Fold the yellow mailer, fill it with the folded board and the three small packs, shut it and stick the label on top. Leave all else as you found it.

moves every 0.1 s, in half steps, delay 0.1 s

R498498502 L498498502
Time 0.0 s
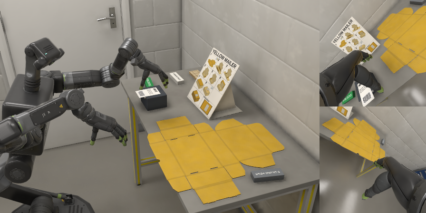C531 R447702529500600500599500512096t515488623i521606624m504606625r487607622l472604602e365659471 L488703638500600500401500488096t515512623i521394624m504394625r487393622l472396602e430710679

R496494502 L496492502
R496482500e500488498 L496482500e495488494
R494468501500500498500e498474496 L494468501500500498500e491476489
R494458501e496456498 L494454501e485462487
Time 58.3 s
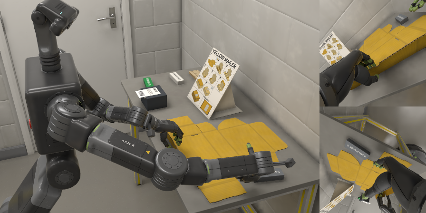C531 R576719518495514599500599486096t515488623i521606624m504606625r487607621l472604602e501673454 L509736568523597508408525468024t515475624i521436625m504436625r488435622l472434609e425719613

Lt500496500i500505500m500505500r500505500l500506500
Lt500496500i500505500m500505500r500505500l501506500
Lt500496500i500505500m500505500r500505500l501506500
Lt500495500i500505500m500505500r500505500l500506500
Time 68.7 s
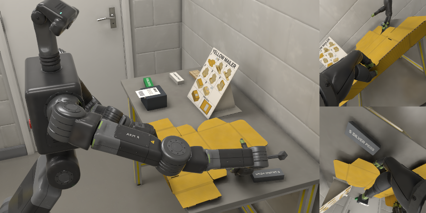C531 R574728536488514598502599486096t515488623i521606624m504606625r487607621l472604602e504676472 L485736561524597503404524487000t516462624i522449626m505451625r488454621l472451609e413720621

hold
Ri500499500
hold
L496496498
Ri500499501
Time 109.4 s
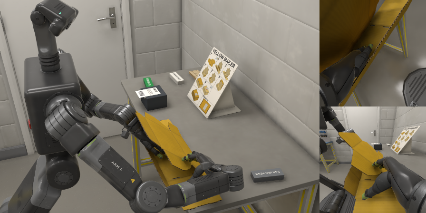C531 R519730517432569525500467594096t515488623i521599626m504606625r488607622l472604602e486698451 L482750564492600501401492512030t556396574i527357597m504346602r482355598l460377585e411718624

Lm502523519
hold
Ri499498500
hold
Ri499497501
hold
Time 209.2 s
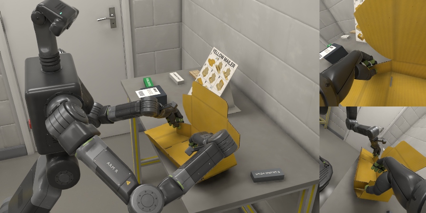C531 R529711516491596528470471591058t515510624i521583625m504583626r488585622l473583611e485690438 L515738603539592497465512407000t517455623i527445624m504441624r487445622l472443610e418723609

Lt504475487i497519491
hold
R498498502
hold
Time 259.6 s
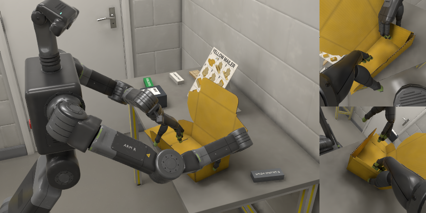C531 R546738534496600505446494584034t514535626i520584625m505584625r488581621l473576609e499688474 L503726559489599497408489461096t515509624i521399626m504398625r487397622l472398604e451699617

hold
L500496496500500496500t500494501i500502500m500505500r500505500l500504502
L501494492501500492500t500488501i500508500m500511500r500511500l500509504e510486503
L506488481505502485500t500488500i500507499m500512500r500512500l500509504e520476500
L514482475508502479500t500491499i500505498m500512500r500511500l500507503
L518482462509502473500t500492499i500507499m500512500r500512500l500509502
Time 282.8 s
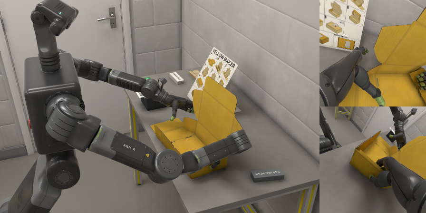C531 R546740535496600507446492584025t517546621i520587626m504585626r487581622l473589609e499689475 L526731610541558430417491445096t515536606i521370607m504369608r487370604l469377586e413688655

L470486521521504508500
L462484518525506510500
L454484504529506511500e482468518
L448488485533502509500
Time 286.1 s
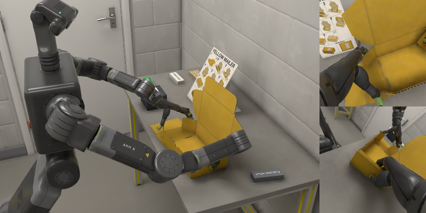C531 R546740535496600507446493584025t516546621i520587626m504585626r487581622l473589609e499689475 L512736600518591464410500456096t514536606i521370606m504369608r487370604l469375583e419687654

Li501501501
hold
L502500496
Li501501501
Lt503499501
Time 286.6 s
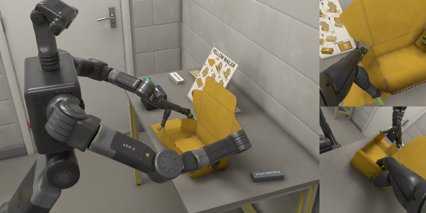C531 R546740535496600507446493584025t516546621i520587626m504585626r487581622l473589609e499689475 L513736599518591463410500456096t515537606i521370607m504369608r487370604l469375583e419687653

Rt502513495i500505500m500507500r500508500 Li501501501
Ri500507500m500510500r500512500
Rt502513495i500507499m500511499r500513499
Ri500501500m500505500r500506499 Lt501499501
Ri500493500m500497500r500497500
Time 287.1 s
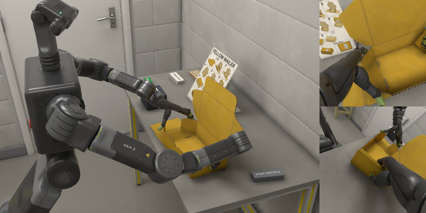C531 R546741534496600506446493584029t517551619i520596626m504595626r487593621l473589609e499689475 L513736599518591463410500456096t516537606i521370607m504369608r487370604l469375583e419687653

Ri500490501m500493500r500493501
hold
L498500496i502501501
hold
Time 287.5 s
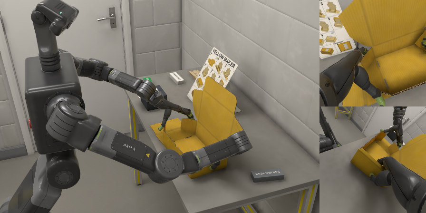C531 R546741534497600505446494584027t518551620i520594626m504592626r487589622l473589609e499689475 L513736599518591463410500456096t516536606i521370607m504369608r487370604l469375583e419687653

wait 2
R494504503 Lt501499500i501501501
hold
R496500500
R496498500
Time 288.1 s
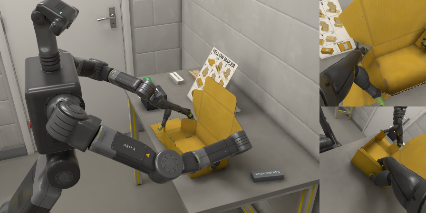C531 R546741534497600505446494584026t518551620i520593626m504592625r487588622l473589609e499689475 L513736599518591463410500456096t515537605i521370607m504369608r487370604l469375583e419687653

R496494500
R496490500
R496488500 Lt500498502i500501500
R496486500
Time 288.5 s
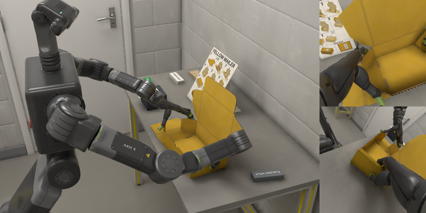C531 R546740534497600505446494584026t518551620i520593626m504591625r487588622l473589609e499689474 L513736599518591463410500456096t515537605i521370607m504369608r487370604l469375583e419687653

R498484500
R498484500
R498486502
R498486502
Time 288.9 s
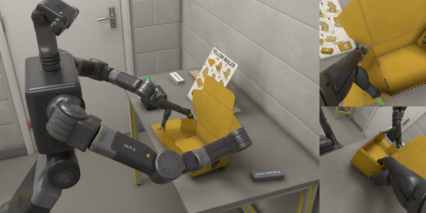C531 R546738534497600505446494584026t518551620i520592626m504591625r487588622l473589609e499688473 L513736599518591463410499456096t514536606i521370607m504369608r487370604l469375583e419687653

R500486502 Lt502499501i501501501
R500488500
hold
R498494502
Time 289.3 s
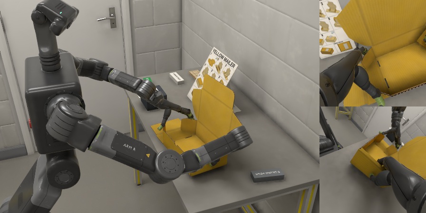C531 R546737533497600505446494584025t518551620i520592626m504591625r487588622l473589609e499688473 L513735599517591463410499456096t515536606i521370607m504369608r487370604l469375583e419687653

hold
Lt502499501
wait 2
L498502496502500498500
R498500500 Lt502499501
R498502500 L499502494502502500500
R496506500m500498501r500498500
R498506502 L499500494500504498500
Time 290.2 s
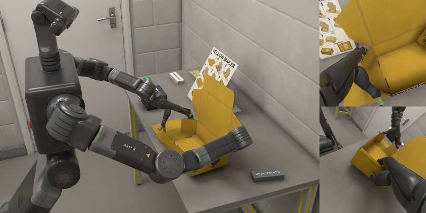C531 R546737533497600505446494584025t518551620i520592626m504591625r487588622l473589609e499688473 L513736599517591463410500457096t515536606i521370607m504369608r487370604l469375583e419687653

R498508502m500497500 L499500494500504498500i502501501
R498506502m500496500 L499500494502504498500
R498506502 L499498494502504498500
R498504502i500497500m501496499
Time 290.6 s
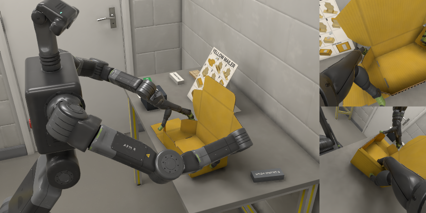C531 R546739533496600505446494584024t518551620i520591626m504589626r487586622l473589609e499688474 L513736599516591463409500459096t516536606i521370607m504369608r487370604l469375583e420687653

R498502502i500496500 L498500496
L498500496t500499500
hold
hold
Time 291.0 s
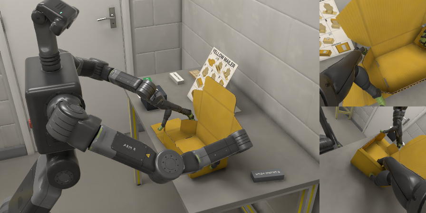C531 R546740533496600505446494584022t518551620i520590626m505588625r487586622l473589609e499688474 L513736598516591463408500460096t516537606i521370607m504369608r487370604l469375583e420686653

Rt500501500i500505500m500507500r500505500l500504499
Rt500501500i500506500m500513500 Lt500498501
Rt500501500i500506500m500513500
Ri500505500m500505500 Lt499498502
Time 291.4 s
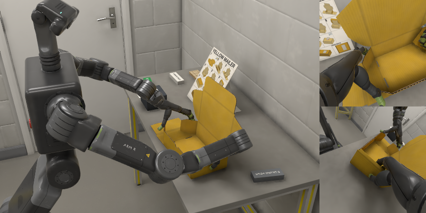C531 R546740533496600505446494584033t518549622i520596626m505597626r487590622l473592608e499688474 L513736598516591463408500460096t516537605i521370607m504369608r487370604l469375583e420687653

Ri500502500m500497500
Ri500499500m500494500r501500499
Ri500499500m500495500
Ri500498500r501499499
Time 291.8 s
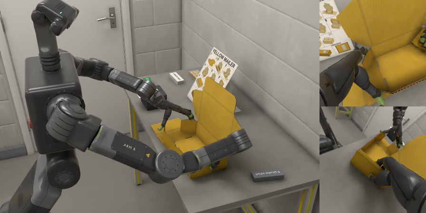C531 R546740534497600505446494584035t518548622i520599626m505596625r488592621l473592608e499688474 L513736598516591463408500460096t516536606i521370607m504369608r487370604l469375583e420687653

Rm500495500r501499500
Ri500497500m500494500r500500501 Lt499499501
Ri500497500m500493499
hold
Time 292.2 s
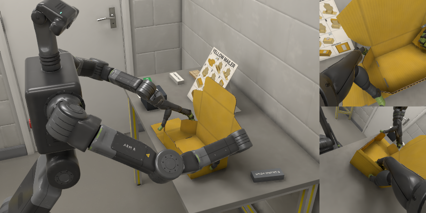C531 R546740534497600505446494584032t518548622i520596626m505593625r488591621l473592608e499688474 L513736598516591463408500460096t516536606i521370607m504369608r487370604l469375583e420687653

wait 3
R500498498 Lt498499500
hold
R500498498
Lt499498501
hold
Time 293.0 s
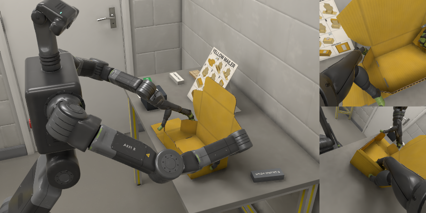C531 R546740533497600505446494584030t519548622i520595626m505591625r488592622l473592608e499688474 L513736598516591463409500460096t515537605i521370607m504369608r487370604l469375583e420687653

hold
Lt495497503i502505505
hold
hold
Lt499498501i502501501
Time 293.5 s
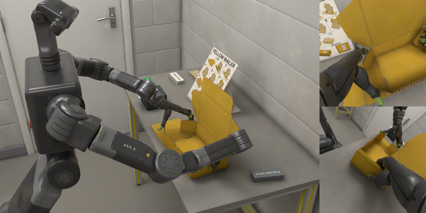C531 R546740533497600505446494584030t519548622i520595626m505591625r488592622l473592608e499688474 L513736598516591463409500460096t512535607i522373610m504369608r487370604l469375583e420687653

L498500498500502500500
Lt500499501
hold
hold
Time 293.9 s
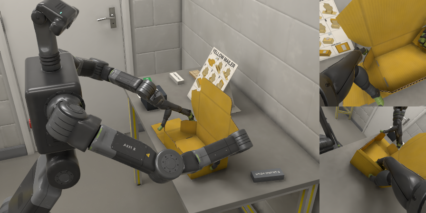C531 R546740533497600505446494584030t519548622i520595626m505591625r488592622l473592608e499688474 L513736598516591463408500460096t512535607i522372610m504369608r487370604l469375583e420686653

hold
Ri501490501m499491501r499487500l497503499
Ri502487501
Ri501487501r499489500 L500500498
Ri501487499m499498500r500490500
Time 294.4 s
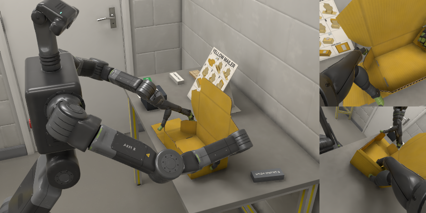C531 R546740533497600505446494584023t518548622i521587627m504585626r487581622l471593608e499688474 L513736598516591463408500460096t512535607i522372610m504369608r487370604l469375583e420686654

Ri501487500m499497500r500491500
Ri501487499m500497500r501491500
Ri499487498r501490499
hold
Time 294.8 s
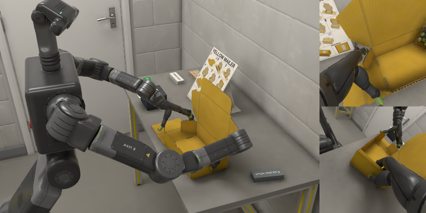C531 R546740533497600505446494584017t519547622i523577627m503581626r487572622l470593608e499688474 L513736598516591463408500460096t513535607i523372610m504369608r487370604l469375583e420687653

hold
Rr500499499
Rt500509496i499498500m500498500r500498499 Li501502502
Rt501517491i499492500m500493501r500491499 Li501503503
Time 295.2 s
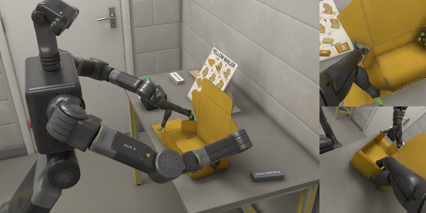C531 R546740533497600505446494584017t518545623i522574626m504580626r487569622l470593608e499688474 L513736598516591463408500460096t512535608i523372610m504369608r487370604l469375583e420687653

Rt501520489m500493501
Rt501523486m500492500 Li501504503
R498498500t501526484m500491499
Rt501526483m500491499 Li501503502
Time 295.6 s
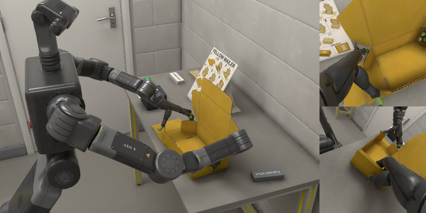C531 R546740533497600505446494584008t518549621i521573627m504571627r487567623l470593608e499688474 L513736598516591463408500460096t512535608i524373611m504369608r487370604l469375583e420687653

Rt501526483m500491499
Rt502526483m500490498
hold
hold
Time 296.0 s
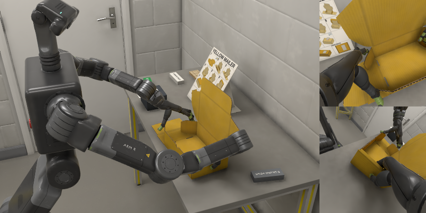C531 R546740533497600505445494584005t517550620i521572627m503569627r487566623l470593608e499688474 L513736598516591463408500460096t511535608i524373611m504369608r487370604l469375583e420687654

hold
R498498502
R498502502
R498506502
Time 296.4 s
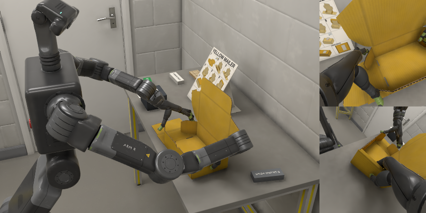C531 R546740533497600505445494584004t517551620i521572627m503568627r487566623l470593608e499688474 L513736598516591463408500460096t511535608i524373611m504369608r487370604l469375583e420687653

R498510502
R498510502
R496510504
hold
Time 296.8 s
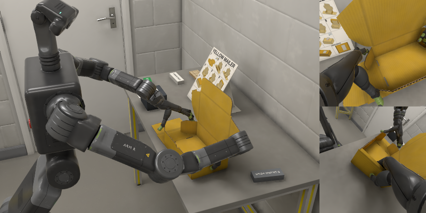C531 R547741533497600506445494584003t517552619i521571627m503568627r487565623l470593608e499688475 L513736598516591463408500460096t511535608i524373611m504369608r487370604l469375583e420686653

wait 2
R496510504
R496514504
R496514504496502500500
R496516504494502499500
R494516505492502497500
R494516505490502497500
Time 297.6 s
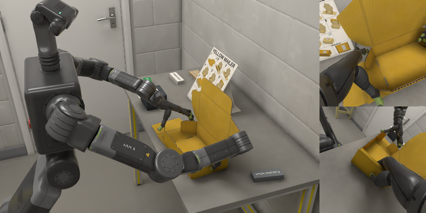C531 R547741533497600505445494584003t517552619i521571627m503568627r487566623l470593608e499688475 L513736598516591463408500460096t511535608i524373611m504369608r487370604l469375583e420687653

R494516505490500497500
R494518505488500497500
R494518505488502497500t502521487
R494518505488502497500
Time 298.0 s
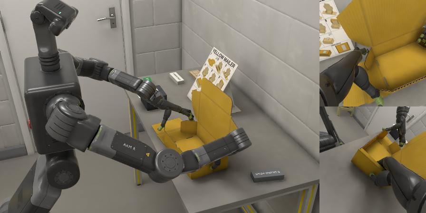C531 R547741533500600500445500583003t517552619i521571627m503568627r487566623l470593608e499688475 L513736598516591463408500460096t511535608i524373611m504369608r487370604l469375583e420687653

R494518505488502497500
R494518505487502495500
R494518505487502495500
R494518505490502497500
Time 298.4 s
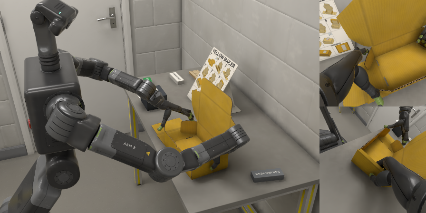C531 R547741533503600494445507584003t518551619i521571627m503568627r487565623l470593608e499688475 L513736598516591463408500460096t511535608i524373611m504369608r487370604l469375583e420687653

R496518504490502499500
R496518502
R496518502494502499500
hold
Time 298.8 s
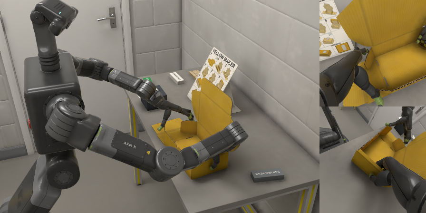C531 R547741533504599490446511583004t518551620i521571627m503568627r487565623l470593608e500687476 L513736598516591463408500460096t511535608i524373611m504369608r487370604l469375583e420687653

hold
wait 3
Rt501518490i500496500m500495499r500497499
R496516500498502502500t501514493
R496516500502502504500
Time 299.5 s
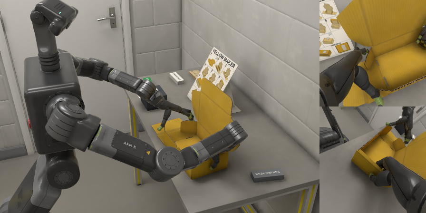C531 R547741533505599489446512583004t518551620i521571627m503568627r487565622l470593608e500687476 L513736598516591463408500460096t511535608i524373611m504369608r487370604l469375583e420687653

R498516498507500505500
R498516498509500505500i500497499
R498514498511502505500t500514492
R498514496513502507500
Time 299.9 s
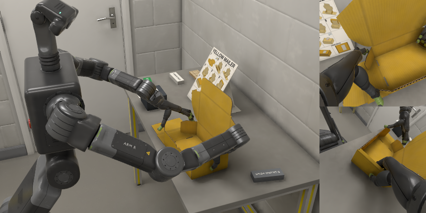C531 R547741533502600495445505584004t518551620i521571627m503568627r487565622l470593608e499688476 L513736598516591463408500460096t511535608i524373611m504369608r487370604l469375583e420687653

R498512496515502507500
R498510498515500507500
R498508498513500507500
R498508498513500507500
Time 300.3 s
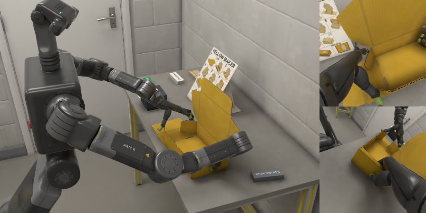C531 R547742533497600506445493584003t518552619i521572627m503568627r487566622l470593608e499689475 L513736598516591463408500460096t511535608i524373612m504369608r487370604l469375583e420687653

R498506498513502507500
R498506498513502507500
R498506498511500505500
R498504498509500505500
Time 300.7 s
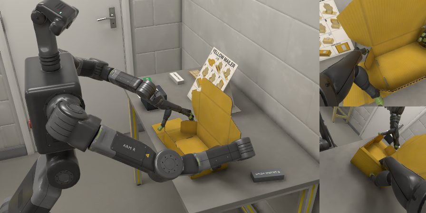C531 R547742533493599514446484583003t518552619i521572627m503568627r487566623l470593608e499689476 L513736598516591463408500460096t511535608i524373612m504369608r487370604l469375583e420687653

hold
Rt500508496m500496499
hold
R498504498i500497500m500497499
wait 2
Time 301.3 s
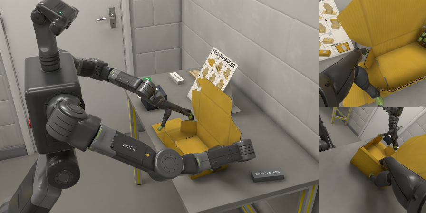C531 R547742533492598516446482582005t518551619i521573627m503568627r487566623l470593608e499689476 L513736598516591463408500460096t512535608i524373612m504369608r487370604l469375583e420687653

R498508498
R498512498
R498516498
R498518498
R498520498
hold
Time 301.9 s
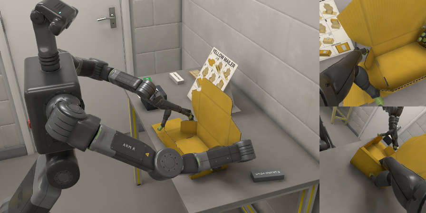C531 R547742533492598517446481582005t518551619i521573627m503568627r487566622l470593608e499689477 L513736598516591463408500460096t512535608i524373611m504369608r487370604l469375583e420687653

R498522498
Ri500498500
Rm500497499
hold
Rt500505498
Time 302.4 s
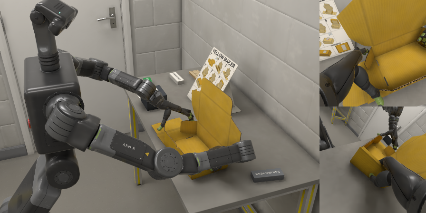C531 R547742533492598517446481582005t519551619i521575627m503567627r487565622l470593608e499688477 L513736598516591463408500460096t512535608i524373611m504369608r487370604l469375583e420687653

Rm500496499
Ri500498500
hold
R498520496
hold
R498518496
R498516496496500500500i500498500
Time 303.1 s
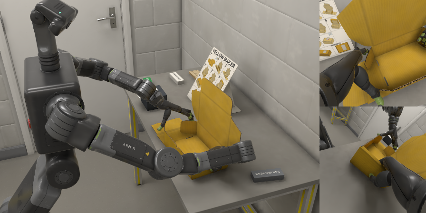C531 R547743533491598517446481582006t519550619i521576627m502566627r487565622l470593608e499688478 L513736598516591463408500460096t512535608i524373611m504369608r487370604l469375583e420687653

R498514498494500499500m500496499
R496512498490500497500
R496512498489502495500
R496512498487502495500
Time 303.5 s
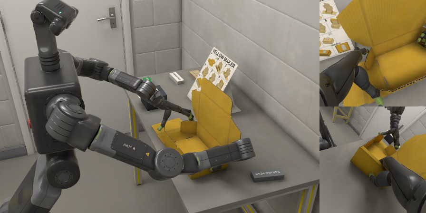C531 R547743533493599513446486583006t519550619i521575627m502566627r487565622l470593608e499689477 L513736598516591463408500460096t512535608i524373612m504369608r487370604l469375583e420687653

R496512498487502495500
R496510500487500495500
R496510500490500497500i500499500
R496510498
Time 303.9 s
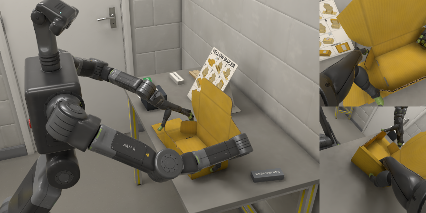C531 R547743533497600506445494584005t519550619i521574627m502567627r487565622l470593608e499689476 L513736598516591463408500460096t512535608i524373612m504369608r487370604l469375583e420687653

R496512498
hold
hold
hold
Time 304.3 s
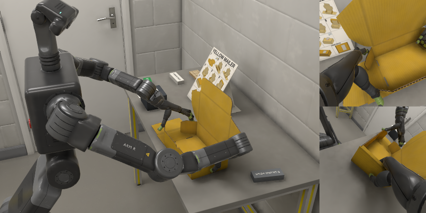C531 R547744533497600505445495584005t519550619i521573627m502567627r487565622l470593608e499689476 L513736598516591463408500460096t512535608i524373612m504369608r487370604l469375583e420687653

R496510498
R496516498
R498520498
R498520498
R498520498
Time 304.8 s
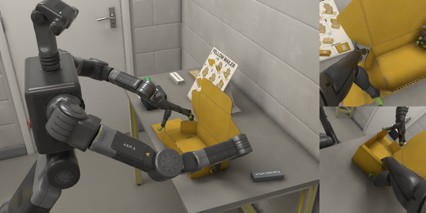C531 R547745533497600505445494584005t519550620i521573627m502567626r487565622l470593608e499689477 L513736598516591463408500460096t512535608i524373612m504369608r487370604l469375583e420687653

R498522496
R498524496
Ri500499500m500497500
R498526496
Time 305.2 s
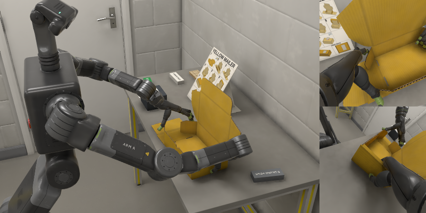C531 R547745533497600506445494583005t519549620i521573627m502567626r487564622l470593608e499689478 L513736598516591463408500460096t512535608i524373612m504369608r487370604l469375583e420687653

hold
hold
R496524496494502499500
R496522496
R496520496
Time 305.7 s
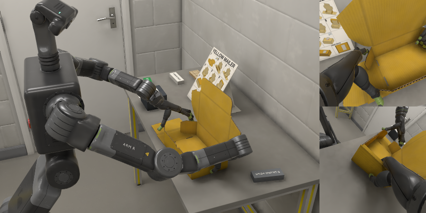C531 R547745533497600505445494584005t519549620i521573627m502566626r487564622l470593608e499689477 L513736598516591463408500460096t512535608i524373612m504369608r487370604l469375583e420687653

R496516498
R496510498
R496506498
R496502498
